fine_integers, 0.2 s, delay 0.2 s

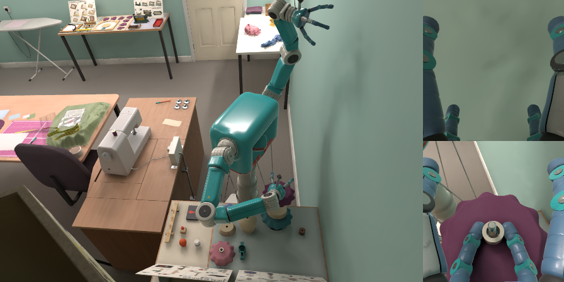R 324 -213 1104, -14 84 -52, 75 -25 -61, 82, tips 0 -73 123, 72 0 123, 0 22 127, -22 0 127. L 308 108 1800, 98 -14 -13, -6 -89 46, 126, tips 0 73 123, 73 0 123, 0 -73 123, -73 0 123. Base. Camera 644 -1058 2326, -47 54 -70, 82 57 -11
32415,-21308,110380,-19105,-9734,-3574,8190,0,-7291,12293,7244,0,12325,0,2238,12699,-2240,0,12733,30826,10783,179954,20728,3582,17498,12610,0,7273,12312,7279,0,12309,0,-7279,12309,-7279,0,12309,0,0,0

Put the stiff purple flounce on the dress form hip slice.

32477,-21299,104432,-19107,-9731,-3573,7833,0,-7276,12299,7235,0,12329,0,1906,12635,-1948,0,12652,30862,10781,179944,20730,3582,17497,12610,0,7273,12311,7281,0,12307,0,-7281,12308,-7280,0,12308,3,-2,5
